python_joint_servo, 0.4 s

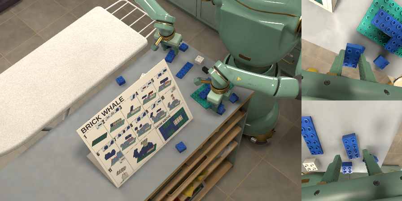R joints 119 68 -100 133 142 -115 97, 369 -280 896, -18 -1 -98, 9 -100 0, 48. L joints 103 16 -79 88 131 -125 26, 539 41 911, 0 0 -100, -100 -1 0, 30. Torso joints 199. Base. Camera 1298 337 2179, -42 -36 -83, -54 84 -8
right.servo_j([2.075, 1.195, -1.749, 2.313, 2.487, -2.008, 1.693])
right.gripper.move(0.048)
left.servo_j([1.791, 0.278, -1.379, 1.535, 2.285, -2.183, 0.458])
left.gripper.move(0.030)
torso.move(0.199)
base.move(0.000, 0.000, 0.000)

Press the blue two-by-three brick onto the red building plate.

right.servo_j([2.075, 1.194, -1.749, 2.314, 2.487, -2.008, 1.694])
left.servo_j([1.753, 0.305, -1.318, 1.723, 2.355, -2.280, 0.144])
left.gripper.move(0.000)
